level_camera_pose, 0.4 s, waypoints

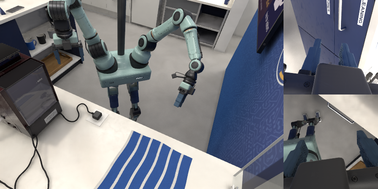R -295 524 709, 0 100 0, -94 0 -34, 94. L 256 731 640, -34 78 -53, -51 -63 -59, 36. Camera 1728, 6 72 69, 100 -8 0
R426631427500600500406500466094 L564683410466578447449437441036

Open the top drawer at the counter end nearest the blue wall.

L556714379466557425477418448036
